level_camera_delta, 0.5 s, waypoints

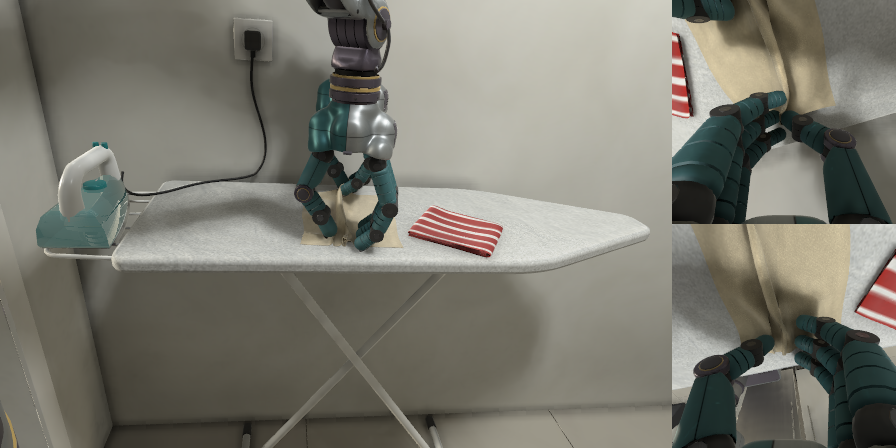R 44 356 728, 2 100 0, 99 -2 -13, 34, tips 0 -31 229, 37 32 233, 0 31 233, -37 32 233. L 48 334 931, 2 100 -1, -96 2 29, 0, tips 0 9 229, 37 -8 233, 0 -18 236, -37 -8 233. Camera 1262, 3 43 90, 100 -7 0

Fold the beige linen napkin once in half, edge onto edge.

R502503499500500498466t500521495i500485498m500485498r500485498 L500500500500500500501t500496498i500501500m500510496r500500500
